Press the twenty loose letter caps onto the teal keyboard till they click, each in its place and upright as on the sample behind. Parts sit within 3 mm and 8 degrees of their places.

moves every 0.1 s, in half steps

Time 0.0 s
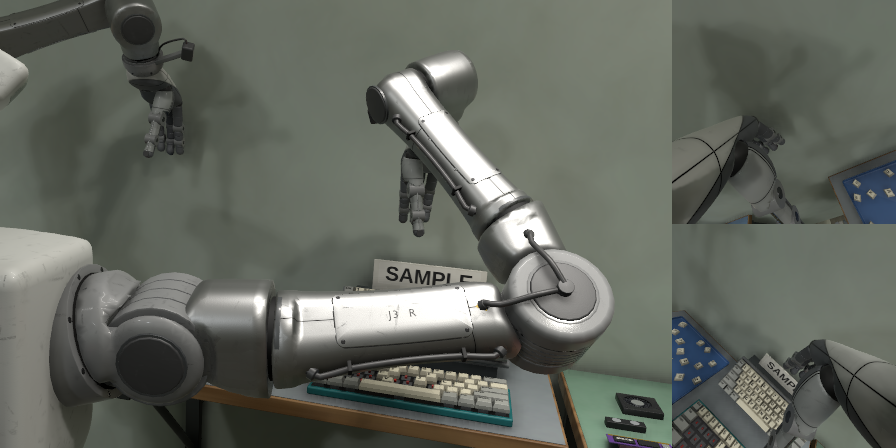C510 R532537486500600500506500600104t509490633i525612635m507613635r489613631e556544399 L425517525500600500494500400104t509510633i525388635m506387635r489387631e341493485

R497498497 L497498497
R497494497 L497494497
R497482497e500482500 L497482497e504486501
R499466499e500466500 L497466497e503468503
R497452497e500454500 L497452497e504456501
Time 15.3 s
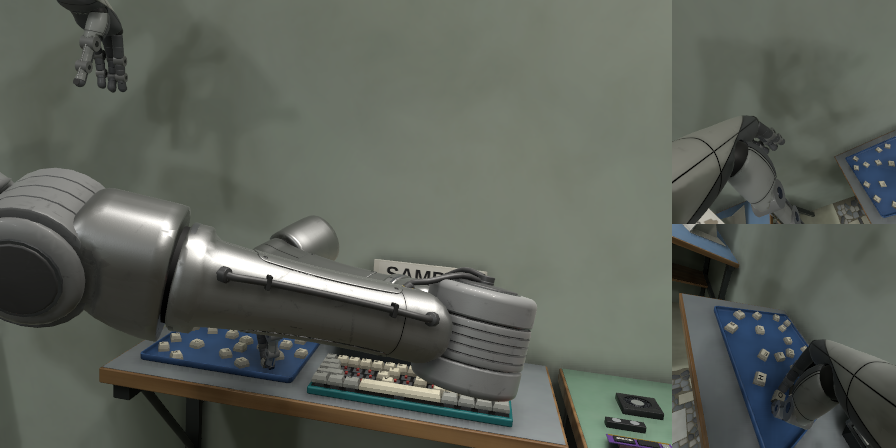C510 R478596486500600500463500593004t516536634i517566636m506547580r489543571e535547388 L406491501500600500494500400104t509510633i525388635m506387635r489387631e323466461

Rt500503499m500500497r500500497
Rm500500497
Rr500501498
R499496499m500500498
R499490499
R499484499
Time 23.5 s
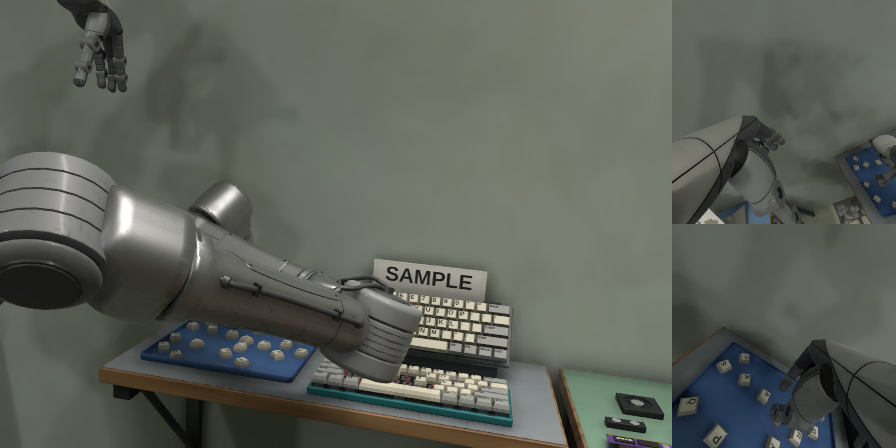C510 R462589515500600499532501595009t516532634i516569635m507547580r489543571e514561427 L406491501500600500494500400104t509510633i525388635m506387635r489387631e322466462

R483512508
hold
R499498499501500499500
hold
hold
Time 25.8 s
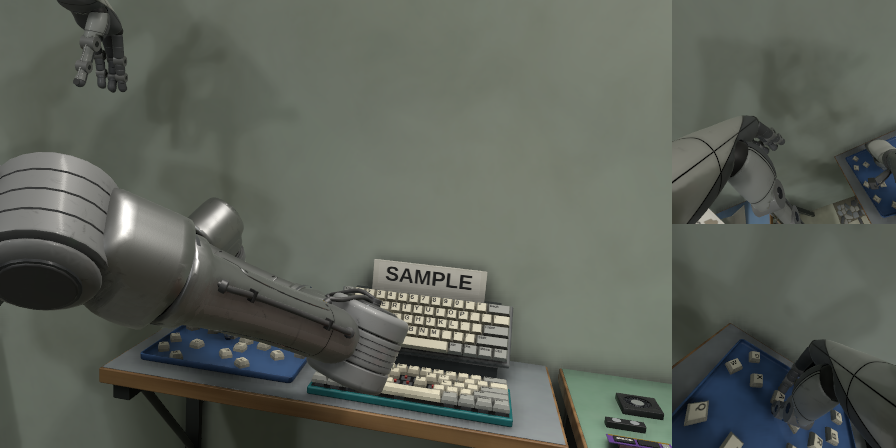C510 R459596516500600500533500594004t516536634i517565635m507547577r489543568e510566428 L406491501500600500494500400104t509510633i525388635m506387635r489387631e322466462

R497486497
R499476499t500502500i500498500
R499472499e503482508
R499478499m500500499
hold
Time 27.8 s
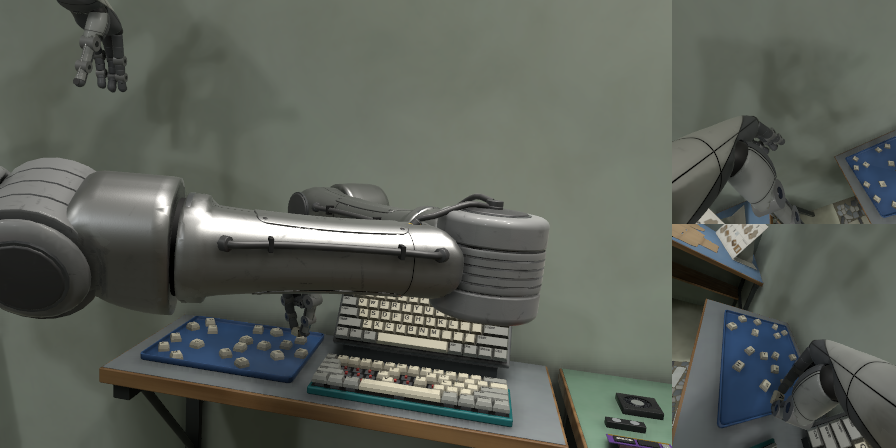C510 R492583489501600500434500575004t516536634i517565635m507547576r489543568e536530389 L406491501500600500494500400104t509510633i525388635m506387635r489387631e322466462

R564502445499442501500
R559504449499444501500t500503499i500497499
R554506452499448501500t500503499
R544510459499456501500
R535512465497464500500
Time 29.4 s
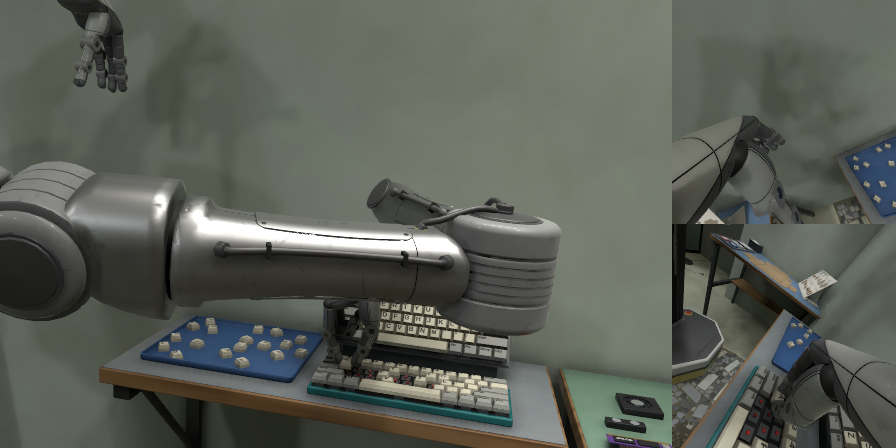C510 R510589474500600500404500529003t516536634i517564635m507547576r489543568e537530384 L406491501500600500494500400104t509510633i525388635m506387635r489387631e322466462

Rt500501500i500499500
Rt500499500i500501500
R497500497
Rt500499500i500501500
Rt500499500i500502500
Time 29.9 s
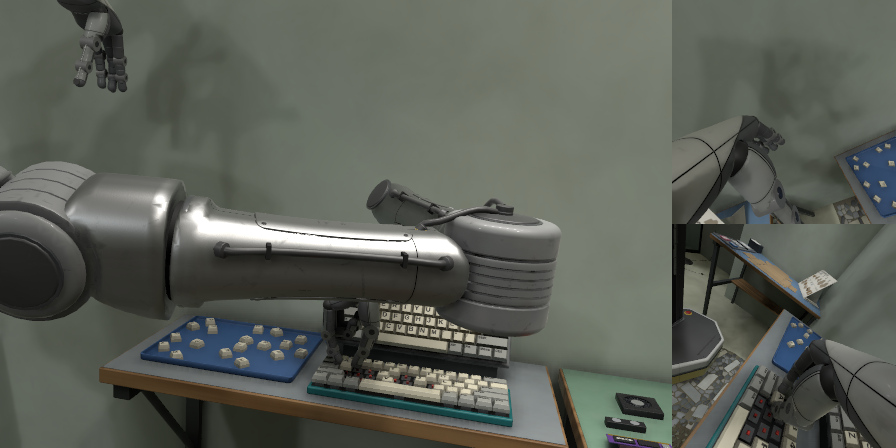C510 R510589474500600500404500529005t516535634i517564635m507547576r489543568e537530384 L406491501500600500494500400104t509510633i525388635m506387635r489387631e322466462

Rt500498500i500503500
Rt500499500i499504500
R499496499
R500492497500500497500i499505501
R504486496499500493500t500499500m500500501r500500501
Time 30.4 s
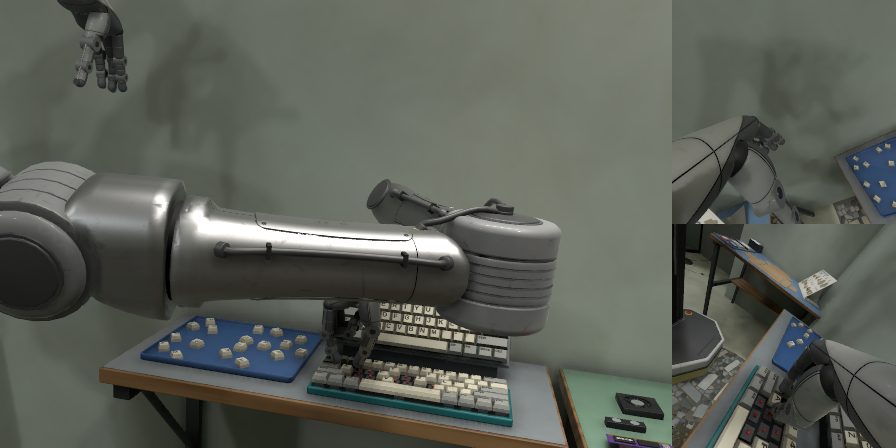C510 R510589474500600500404500529008t516533634i516568635m507547576r489543568e537530384 L406491501500600500494500400104t509510633i525388635m506387635r489387631e322466462

R514486492497500489500i500501500m500500502r500500502
R521492490497500489500m500500502r500500503
R516498490497500492500t500499500m500500502
R507502493m500500502
R500504497
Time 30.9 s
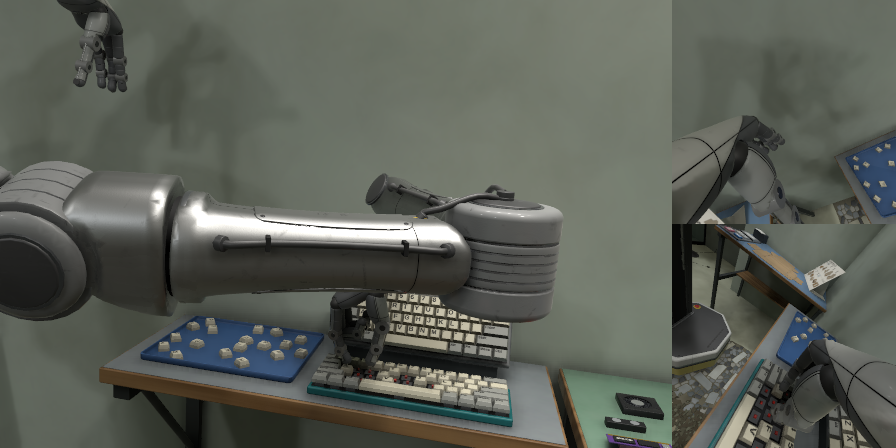C510 R514588473508600497405508529010t516532634i517569635m507547579r489543571e537527384 L406491501500600500494500400104t509510633i525388635m506387635r489387631e322466462

R499504499m499500502
R499504499
R499506499m500500501
hold
hold
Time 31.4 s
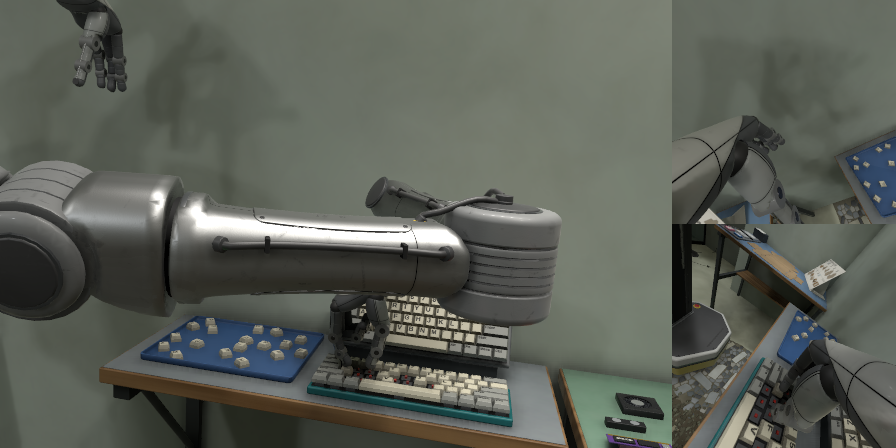C510 R514589473508600498405508529010t515532634i517569635m507547580r489543571e537528384 L406490501500600500494500400104t509510633i525388635m506387635r489387631e322466462

hold
R500494497503500508500i499501501
R500484497506500514500
R496476501506506511500
R489476508501516504500
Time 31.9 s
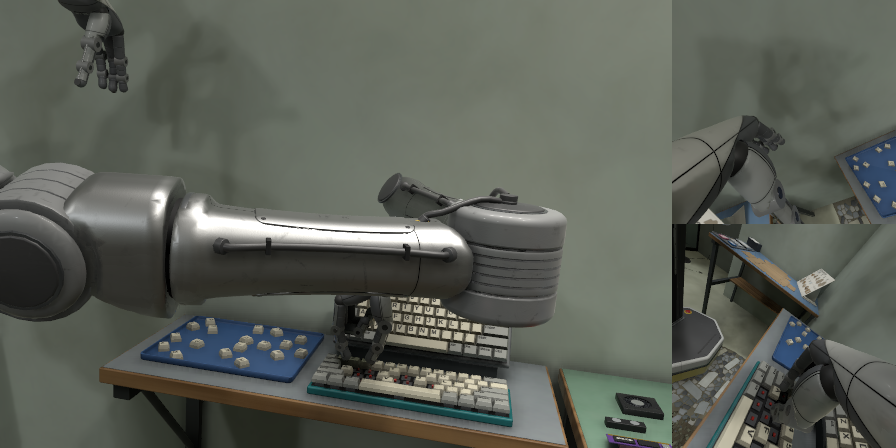C510 R514586473500600500405500532010t515532634i516570636m507547580r489543571e537527382 L407491501500600500494500400104t509510633i525388635m506387635r489387631e322466462

R477478520500530500500
R469484531500542500500
R463488540500554500500
R459492547500564500500i500499499
R455496554503572500500
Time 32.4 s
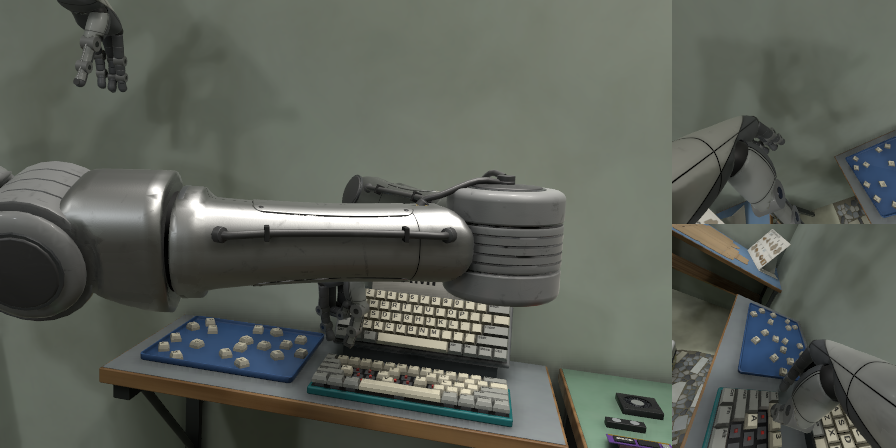C510 R506584484500600498430502571010t515532634i516569635m507547580r489543571e537523382 L406491501500600500494500400104t509510633i525388635m506387635r489387631e322466462

R450500555504576499500
R448502555503576500500
R443504557503576500500
R448508555504574499500
R453512552504570499500
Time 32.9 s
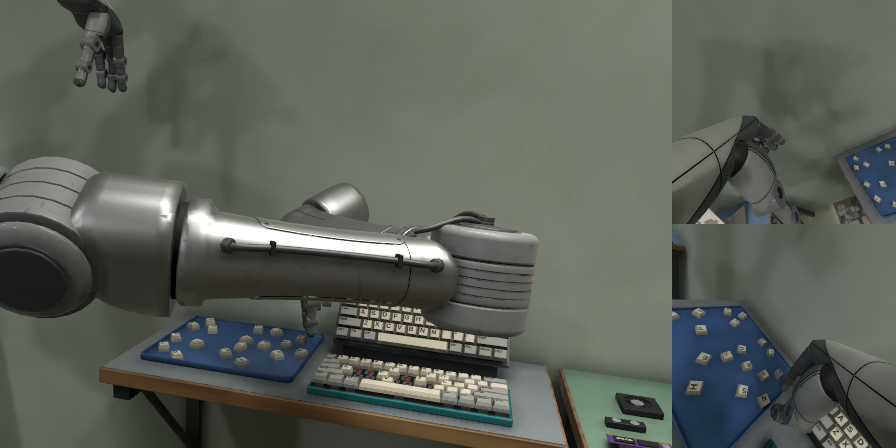C510 R493586499499600498491502600010t515532634i516569635m507547580r489543571e536534392 L406491501500600500494500400104t509510633i525388635m506387635r489387631e322466462

R459514547504560499500
R465516538503550497500
R475518525503536497500
R482518516501524499500
R489512506501512499500
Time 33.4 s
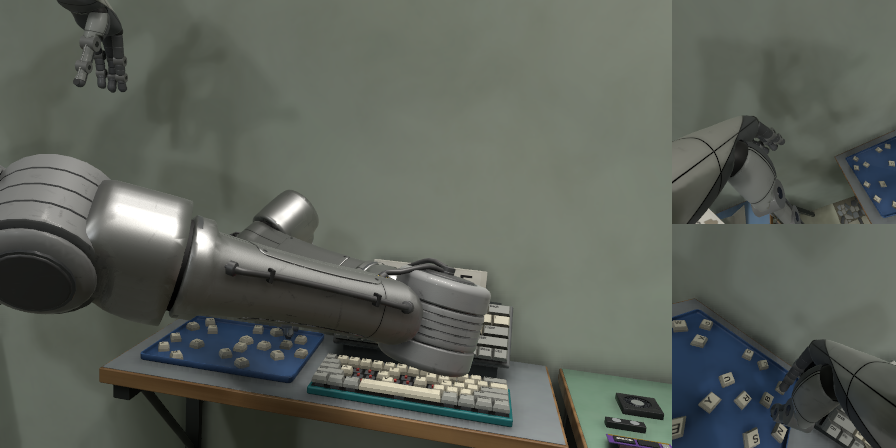C510 R486590507499600500526500597010t515532634i516569635m507547580r489543571e529550407 L406491501500600500494500400104t509510633i525388635m506387635r489387631e322466462

hold
hold
hold
R493506501
R489514503500502500500
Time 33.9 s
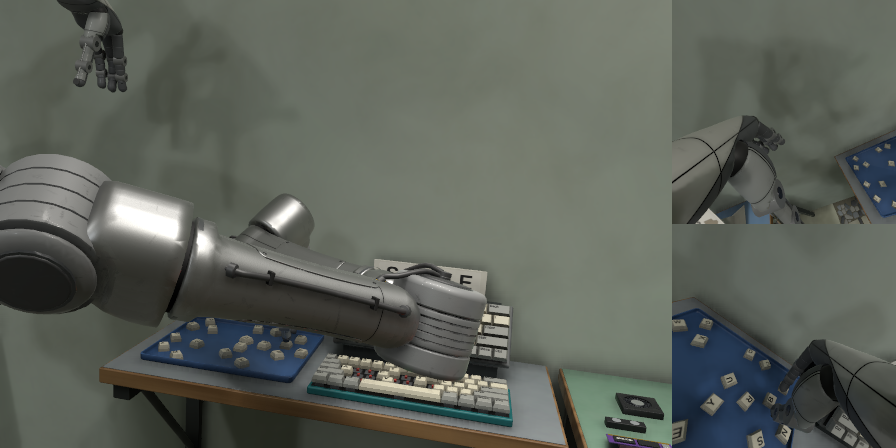C510 R485592507500600500526500596010t515532634i516569635m507547580r489543571e528552408 L406491501500600500494500400104t509510633i525388635m506387635r489387631e322466462

R490518501
R494518500
R497516497
R497510497
hold
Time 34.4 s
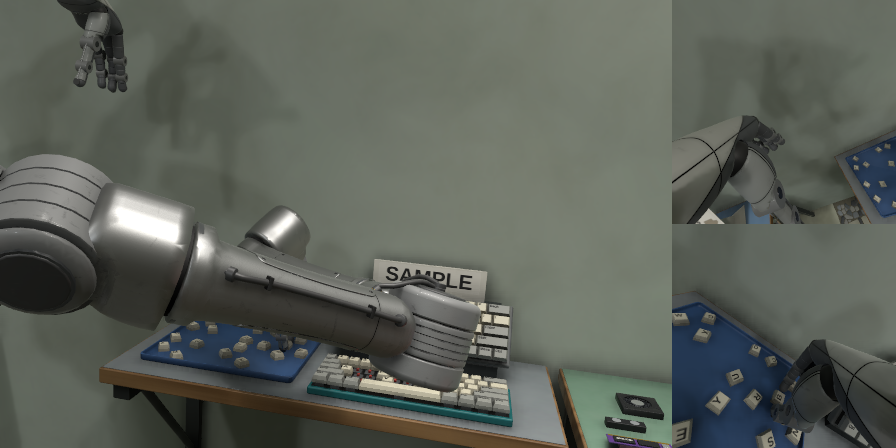C510 R485596507500600500527500596010t515532634i516569635m507547580r489543571e527555408 L406491501500600500494500400104t509510633i525388635m506387635r489387631e322466462

hold
Rt500501500
Rt501505500i501497500
hold
Ri500497500
R499496499m500500499
R499492499t500503499m500500498r500500499
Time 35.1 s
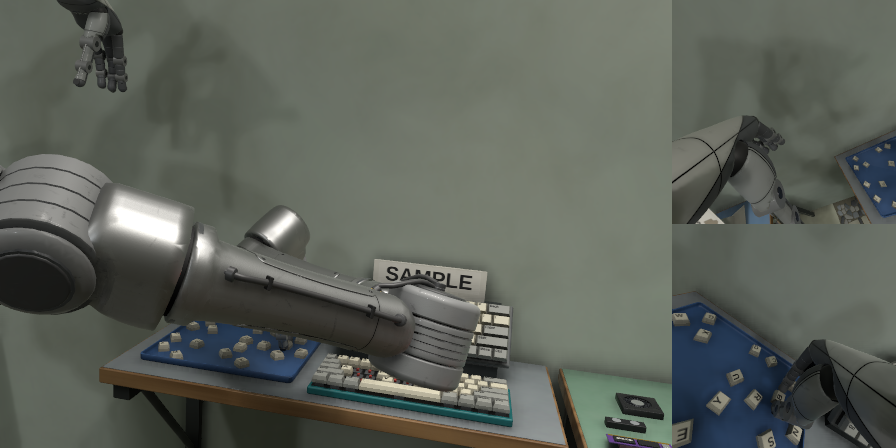C510 R485596507500600500527500596004t516536634i517566635m507547580r489543571e527555408 L406491501500600500494500400104t509510633i525388635m506387635r489387631e322466462

R499484499i500498499m500500497r500500498
R499476499m500500497r500500497
R497472497
R497480497
Rr500501499
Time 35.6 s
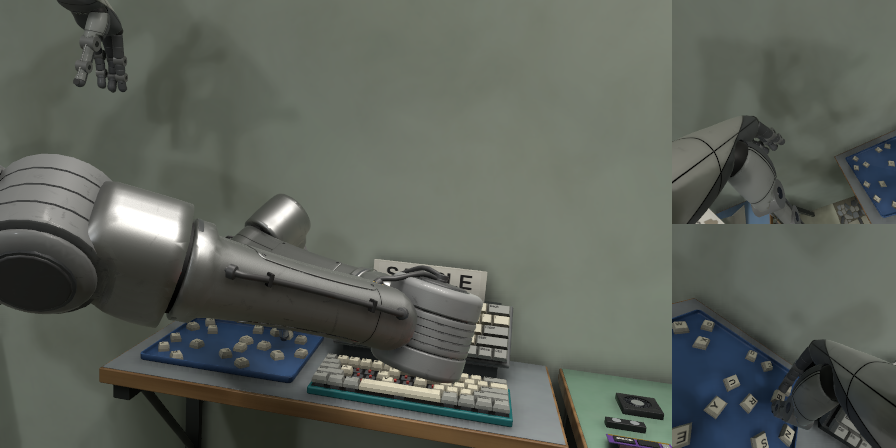C510 R485591507500600500527500596003t516537634i517566635m507547577r489543568e527553409 L406491501500600500494500400104t509510633i525388635m506387635r489387631e322466462

Rm500500499
hold
R499494496
R504484487500508500500
R513474473500518500500
R524472453500530500500
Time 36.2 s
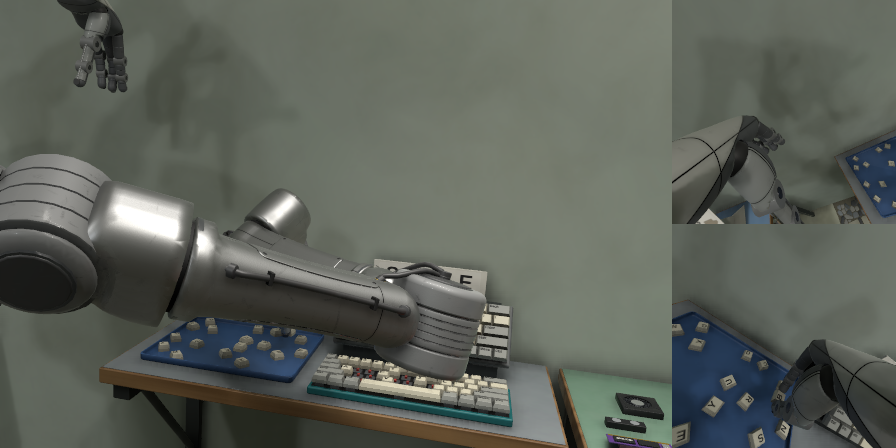C510 R486589505500600500533500594004t516537634i517566635m507547576r489544567e528551407 L406491501500600500494500400104t509510633i525388635m506387635r489387631e322466462

R537474435499542499500
R548478421499556499500
R557480412499566499500
R565486412499572499500e516478462
R572490414497576500500e516458467
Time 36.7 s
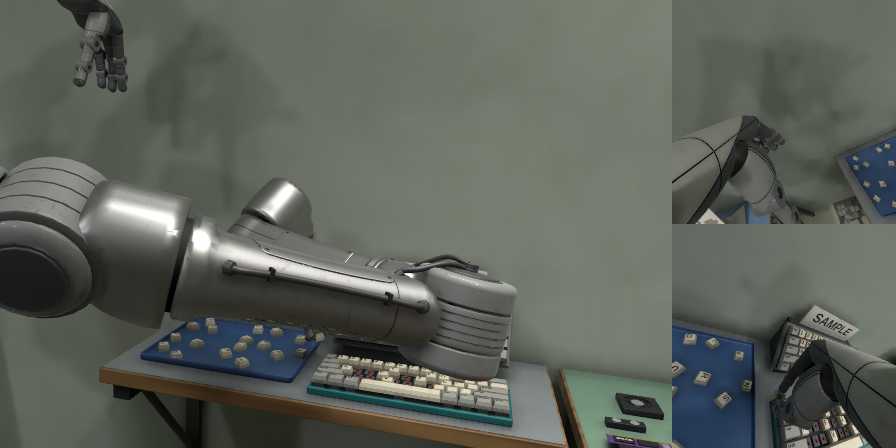C510 R500584485499600501576500565004t516537634i517566635m507547576r489544567e533546396 L406491501500600500494500400104t509510633i525388635m506387635r489387631e322466462

R575494422497578500500e518428470
R576496429496580499500e516404479
R576498441497576497500e508412492
R572502453499570499500e501440496 Le504502501
R567508465497562500500e499464501 Le504502501
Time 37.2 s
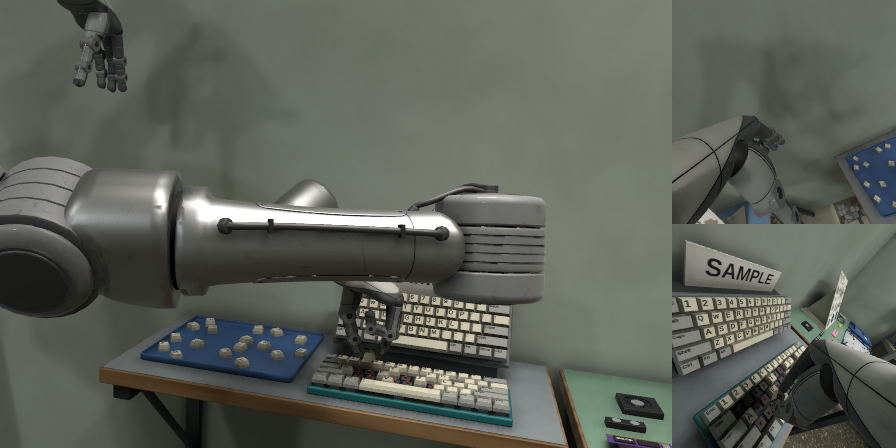C510 R520584468500600501600500502003t516537634i517566635m507547576r489544567e536525389 L406491501500600500494500400104t509510633i525388635m506387635r489387631e322466462

R558512473497552500500
R541516482499538499500
R524518487499524499500
R510512493499512499500
hold
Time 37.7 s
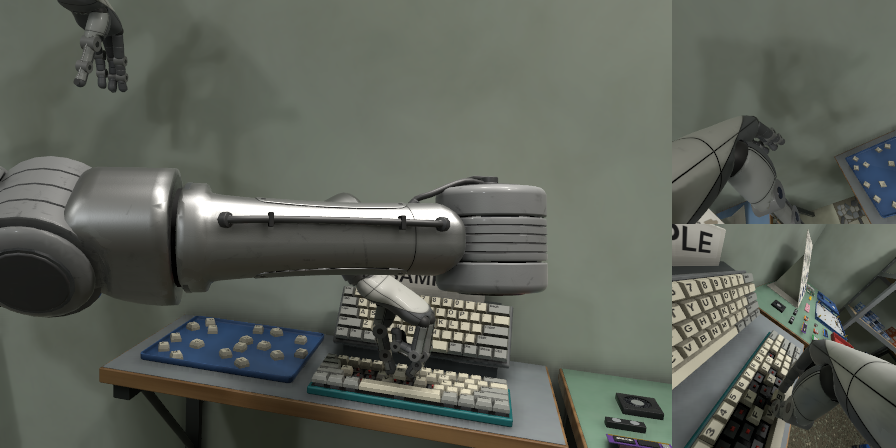C510 R530588464499600500596501472003t516537634i517566635m507547576r489544567e536524389 L406491501500600500494500400104t509510633i525388635m506387635r489387631e322466462

hold
hold
R497500497
R497504497
R497504497
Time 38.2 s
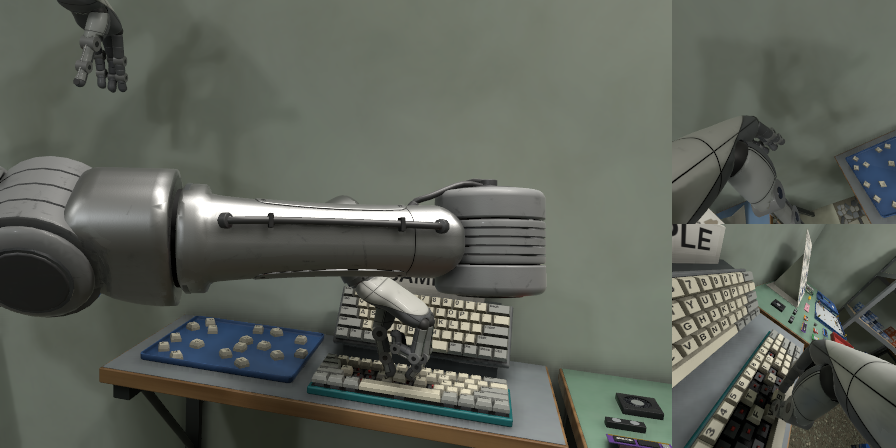C510 R530589464500600500596500472003t516537634i517566635m507547576r489544567e536525389 L406491501500600500494500400104t509510633i525388635m506387635r489387631e322466462

R499502499t500501500i500499500
hold
Rt500499500i500501500
R497498497
Rt500499500i500501500
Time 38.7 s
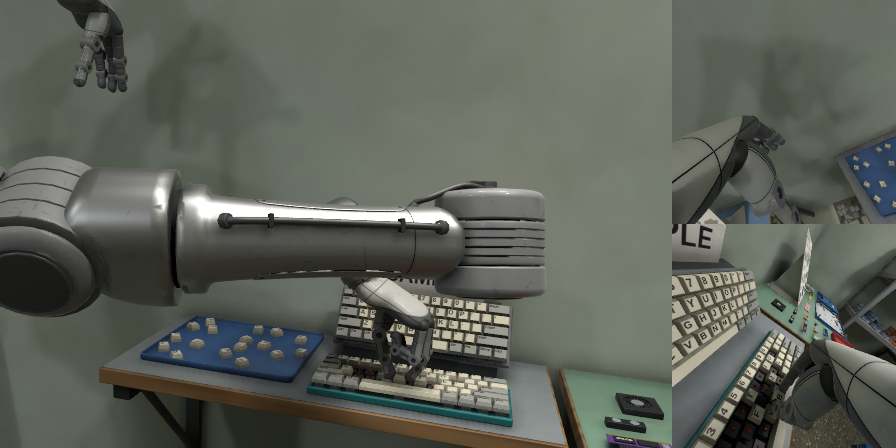C510 R530589464500600500596500472005t516536634i517566635m507547576r489544567e536525390 L406491501500600500494500400104t509510633i525388635m506387635r489387631e322466462

Rt500498500i500502500
hold
Rt500497500
Rt500499500i500499500
R496492499501500501500
R492486500503500506500
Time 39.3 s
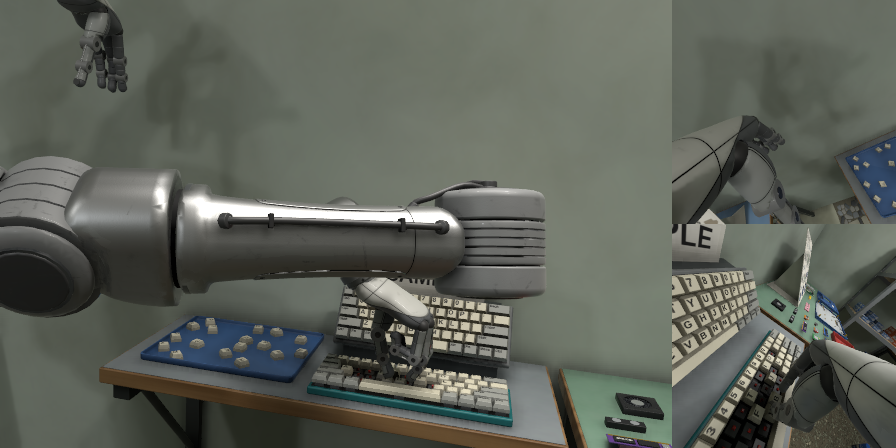C510 R529589464499600500596501472007t516534634i517567635m507547576r489544567e536525389 L406491501500600500494500400104t509510633i525388635m506387635r489387631e322466462

R483486503504500510500t500499500i499500500m500500502r500500501
R476492504503500511500t500498500i500501500r500499503
R482498501501500507500i500502500m500500502r500499503
R492502500m499500502r500499503
R497502500
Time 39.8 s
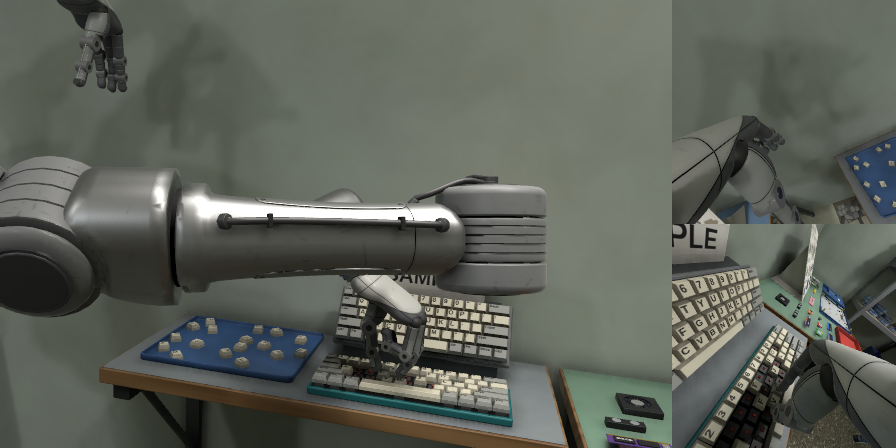C510 R525588465493600502596508472010t516532634i517569635m507547578r489543570e536524389 L406491501500600500494500400104t509510633i525388635m506387635r489387631e322466462

R499504499m500500502r500500501
R497504497
R497506497m500500501
Ri499501501
hold
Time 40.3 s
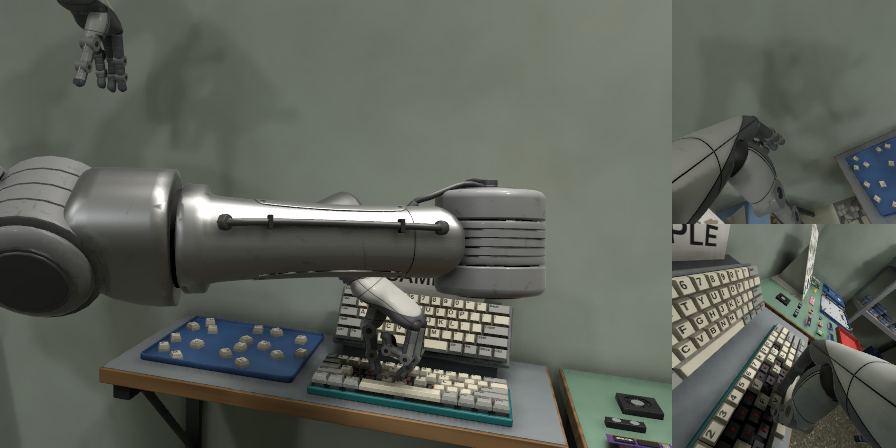C510 R525589465493600502596507472009t516532634i517569635m507547580r489543571e536525389 L406490501500600500494500400104t509510633i525388635m506387635r489387631e322466462

hold
hold
R496494499497500494500
R493484499496500487500e497504523
R492478503497494489500e496490518
R489480506500486494500e497484511
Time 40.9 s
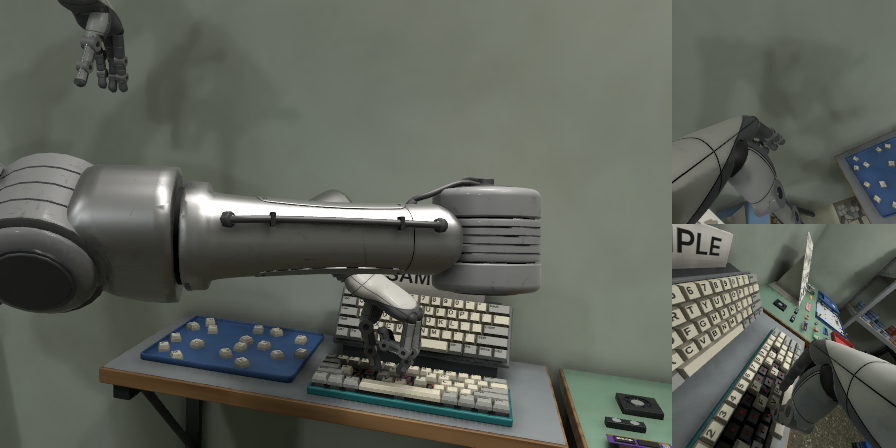C510 R525587466499600500596501473010t516532634i516570636m507547580r489543571e536524392 L406491501500600500494500400104t509510633i525388635m506387635r489387631e322465462

R480484511499476499500e499492507 Le504504501
R470484518500466500500
R463488525500454500500
R456486532501444501500
R449492537501436501500
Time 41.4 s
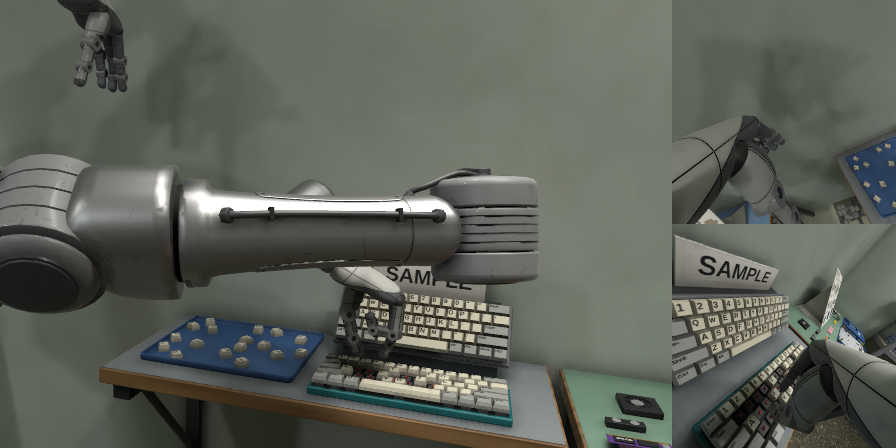C510 R517584472500600499600500508010t516532634i516570636m507547580r489543571e536523393 L406491501500600500494500400104t509510633i525388635m506387635r489387631e322466462

R443492540501430501500
R439494544501424501500
R436496547501418501500
R433498549501414501500
R432500551503412500500
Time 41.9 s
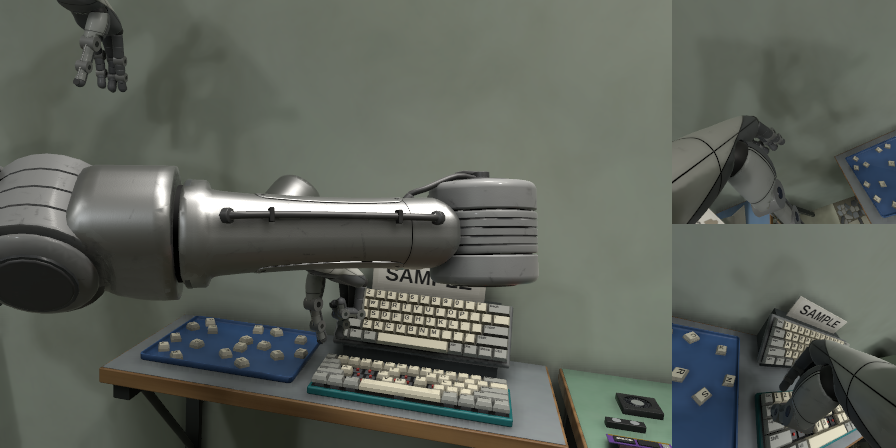C510 R502583484501600498570501571010t516532634i516570636m507547580r489543571e536524393 L406491501500600500494500400104t509510633i525388635m506387635r489387631e322466462

R432502551503412503500
R432502551503412503500
R432504551503414503500
R433506549503416503500
R439506547503420503500
